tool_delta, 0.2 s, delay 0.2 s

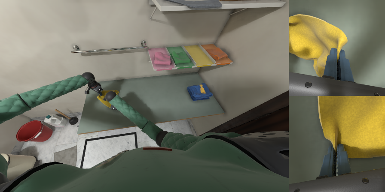R -256 828 444, 0 100 7, 2 -7 100, 5. L -402 721 527, 7 100 1, -85 6 52, 3. Base. Head -9 54. Camera 1603, 0 82 58, 100 -1 0

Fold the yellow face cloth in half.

R499499499501500500497 L501501499500500501498 B500500500 E500499
